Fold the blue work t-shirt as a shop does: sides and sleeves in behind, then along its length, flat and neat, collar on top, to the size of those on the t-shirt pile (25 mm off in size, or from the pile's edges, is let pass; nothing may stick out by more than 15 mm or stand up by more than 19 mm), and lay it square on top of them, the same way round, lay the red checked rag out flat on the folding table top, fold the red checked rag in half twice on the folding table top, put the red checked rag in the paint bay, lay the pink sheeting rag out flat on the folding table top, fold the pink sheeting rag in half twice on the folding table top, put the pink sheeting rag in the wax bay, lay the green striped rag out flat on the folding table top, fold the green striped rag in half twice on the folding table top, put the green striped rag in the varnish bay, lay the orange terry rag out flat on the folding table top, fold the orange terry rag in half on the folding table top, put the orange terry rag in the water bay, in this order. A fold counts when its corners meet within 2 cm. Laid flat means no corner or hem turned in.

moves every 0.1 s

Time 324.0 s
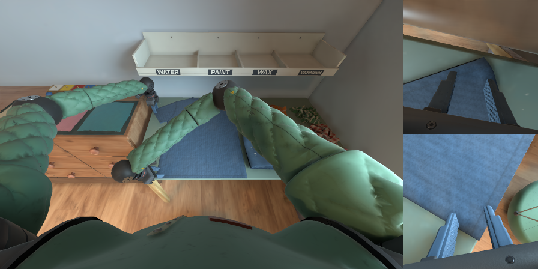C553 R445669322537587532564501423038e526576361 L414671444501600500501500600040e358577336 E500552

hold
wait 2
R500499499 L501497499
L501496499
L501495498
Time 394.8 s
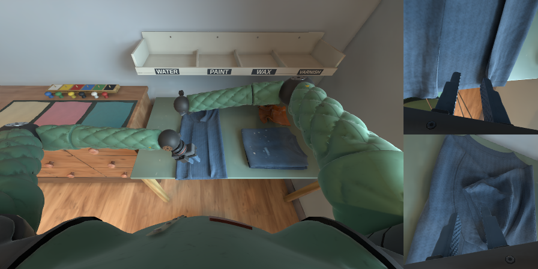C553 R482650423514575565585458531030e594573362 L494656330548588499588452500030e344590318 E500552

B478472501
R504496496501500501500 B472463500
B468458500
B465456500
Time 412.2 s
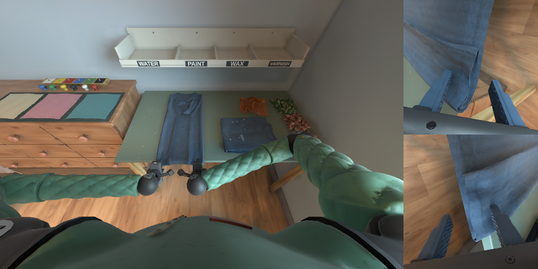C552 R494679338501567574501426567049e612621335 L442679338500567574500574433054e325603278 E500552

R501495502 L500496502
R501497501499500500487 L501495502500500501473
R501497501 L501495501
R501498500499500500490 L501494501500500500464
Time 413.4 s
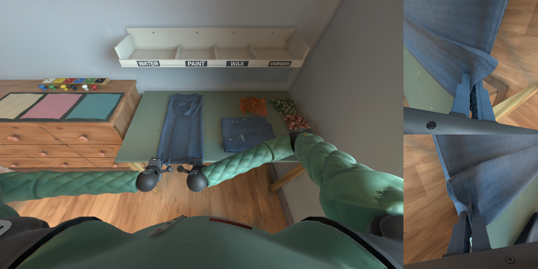C552 R494674340501567574501426567005e613619336 L442674340500567574500574433005e324601279 E500552

R501498499500500500490
hold
hold
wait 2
R501497499497500500500 L500497499497500501500
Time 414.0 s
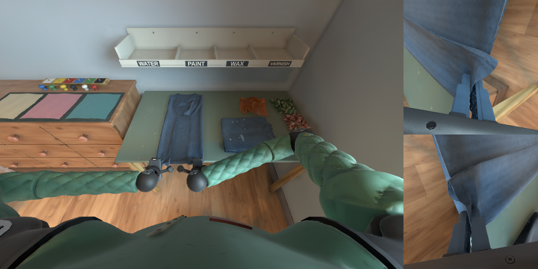C552 R494674340501567574501426567005e613619336 L442674340500567574500574433005e324601279 E500552

R500495498493500500500 L500494498493500501500
R500492498488500500500e505492503 L501491498488500500500
R500488497485500501500e506490504 L502488497485500500500
R501485497484500501500e507488504 L502485497484500500500
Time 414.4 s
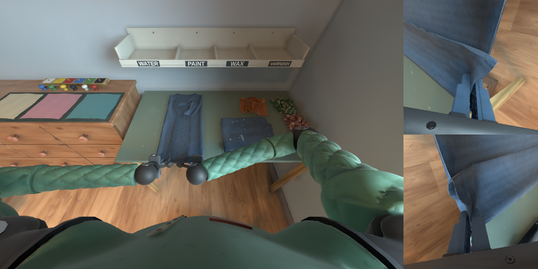C552 R494670339501578563502437578005e616616337 L442671340500578563499563422005e324597282 E500552

R501484497484500500500 L501483497484500500500
R501481497484500500500 L501481496484500500500
R501480496484500500500 L501479496484500500490e500482516
R501478496484500500500 L501478496484500501500
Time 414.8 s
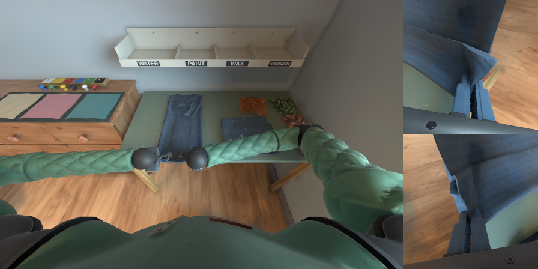C552 R494663338501591542502458591004e618611339 L443663338500590543500543410005e323590287 E500552

R501476496484500500500 L501476496483500501500
R501476497485500500500 L501476496484500500500
R500475497485500500500 L500474496484500500500
R501473497486500500500 L500473497486499500500
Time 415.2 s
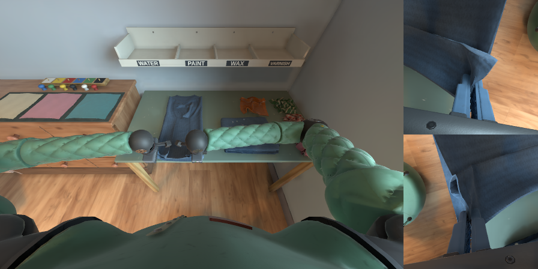C552 R494652337501598520501480598004e619607340 L442653337500598520499520402004e323583292 E500552

R502472497487500500500 L501472497487500500500
R502472498488500500500 L502470498488500500500
R501470499488500500500 L502468499488500501500
R501468499488500500500e499486508 L501468500487500501500
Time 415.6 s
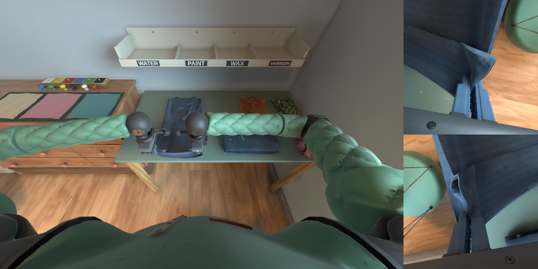C552 R494640337501600501501499600004e619603343 L443640336499600501500501400004e324578297 E500552

R501468500488500500500e500473513 L500469501488500500500
R501468502490500500500e501466515 L501470502490500500500
R501469502493500500500e500473512 L501470503493500500500
R500471503496500500500 L501471505496500500500
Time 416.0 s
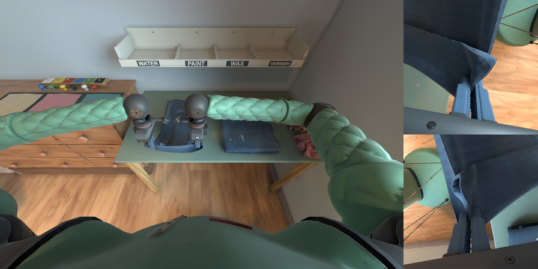C553 R495627337501599487501513599004e620591348 L442627337499599487500487401004e325573301 E500552

R500471505497500500500 L501470506497500500500e503488510
R500471508e500468511 L501471507
R500473509499500500500e501462512 L501472508499500500500
R500477508499500500500e501477507 L501477507499500500500
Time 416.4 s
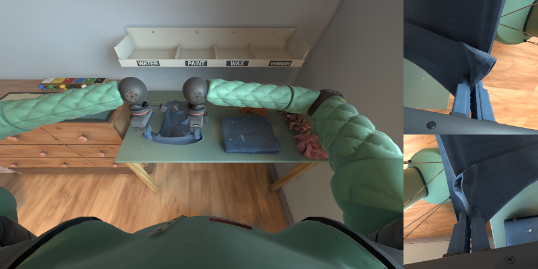C553 R494614341501599484501516599004e619578352 L442615341500599484500484401004e326568304 E500552

R501484505498500500500e499491503 L501484505499500501500
R502490503e500497501 L501490502499500501500
L501496500
hold
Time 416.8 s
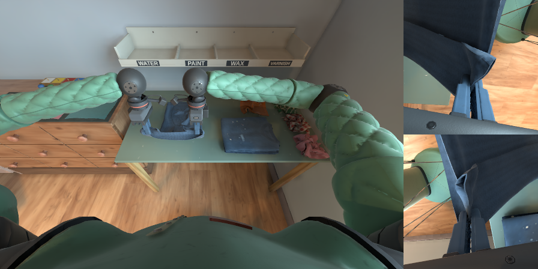C553 R494610343501598482501518598004e619576353 L442611343499598483500483402004e327566306 E500552

hold
hold
hold
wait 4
R500499506 L501499506
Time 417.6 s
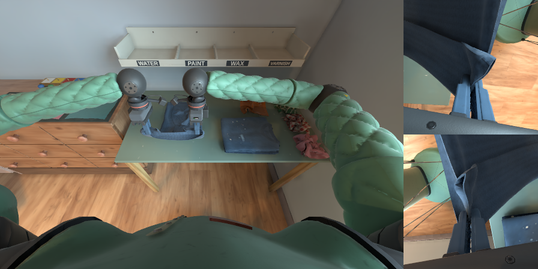C553 R494610343501598482501518598004e619576353 L442611343499598483500483402004e327566306 E500552

R500499515501500500500 L501499515
R500498524 L501498526501500500500
R500498531501500500500 L501498533
R500498534502500500500 L500498536502500500500
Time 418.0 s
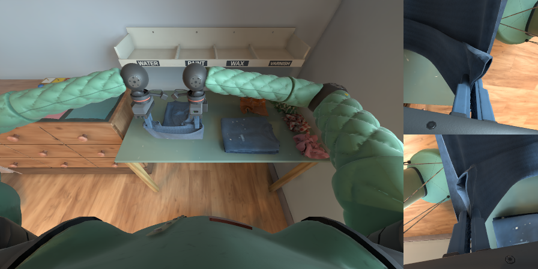C553 R494610353501599483501517599004e619575353 L442611353499599483500483401004e329567310 E500552

R500499535 L499499535
R500498533502500501500 L499499533502500500500
R499498532 L500499534502500500500
R500499534503500500500 L500500535503500500500e513500516
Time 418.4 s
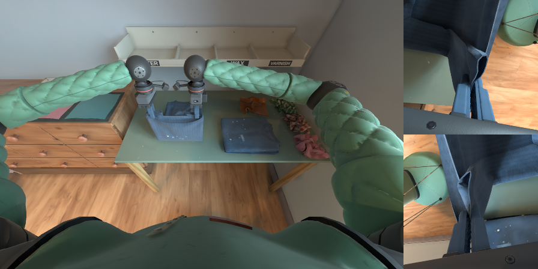C553 R493610368500599485501515599004e617573354 L442611369499599485500485401004e333568315 E500552

R501501535504500500500 L500501535504500500500e511501514
R501504534505500500500 L499504534505500500500e510503512
R500507534505500500500 L500507533505500500500e512505513
R500509534505500500500 L500508533505500501500e513505514
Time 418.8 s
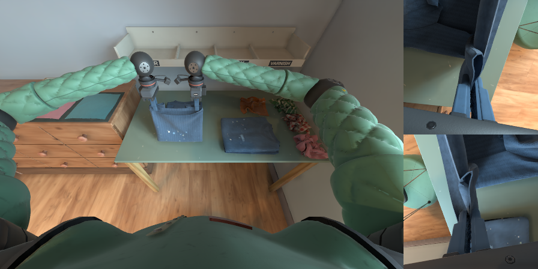C553 R493613384501600491501509600004e615572355 L441614385500600491499491400004e337568319 E500552

R500511534505500500500 L501510533505500501500
R500512533505500500500 L502511533505500500500
R500511532505500500500e490501504 L501512532505500500500
R500511532506500500500e490501504 L500513532506500500500
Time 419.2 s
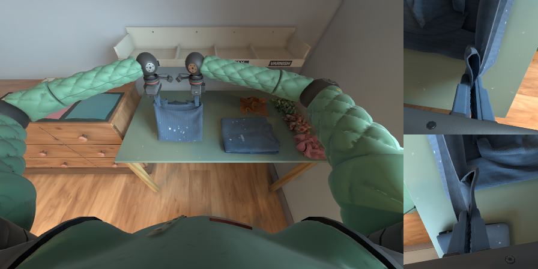C553 R493618399501600497501503600004e612572356 L441619400499600497500497400004e341570324 E500552

R500512532506500501500e489503504 L501514531506500500500
R500516530506500501500 L500515530506500500500
R501518530507500500500 L500516530507500500500
R502519529507500500500 L500518529508500500500
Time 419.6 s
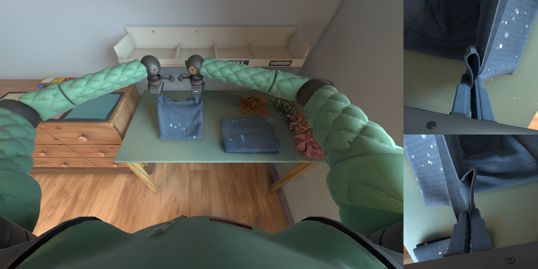C553 R492625413501600506501494600004e609573357 L441627414499600506499506400004e346573327 E500552

R502520528507500500500 L499520528507500500500e513508510
R501522528508500500500 L500522528507500500500
R500522527507500500500 L501522527507500500500
R500521526506500500500 L501521526507500500500
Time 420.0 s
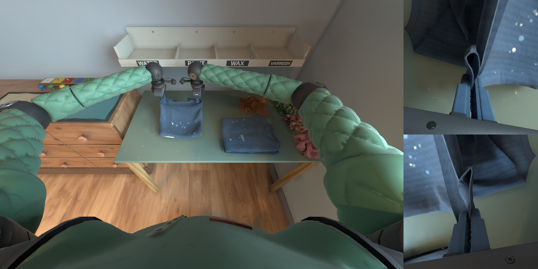C553 R493636426501599516501484599004e605577358 L440637426500599515499515401004e350577330 E500552

R501521526506500500500 L501520527506500500500
R501522526505500501500 L502520526504500500500
R501522526e481511503 L503521526503500500500
R501522525502500500500e478509504 L503522526503500500500
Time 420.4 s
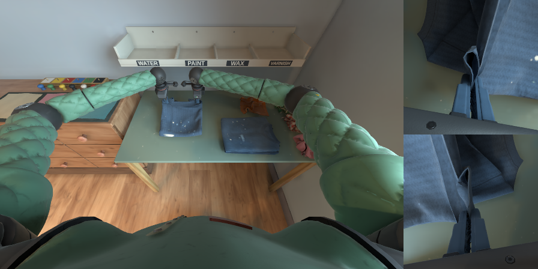C553 R493646438500598521501479598004e600580358 L441647438500598521499521402004e356582333 E500552

R501522525 L502523525
R500522524502500500500 L502522524502500500500
R500521524 L502522523
R501521524499500500500 L503521524499500501500
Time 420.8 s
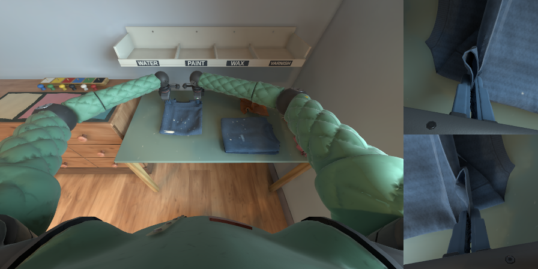C553 R493656450501597523501477597004e593584359 L441658450500597523499523403004e364586338 E500552

R501520523497500500500 L501519523497500501500
R501516518496501501500 L501515519497500500500
R501510513 L500511513497500500500e527505515
R501503506499500500500 L501504506
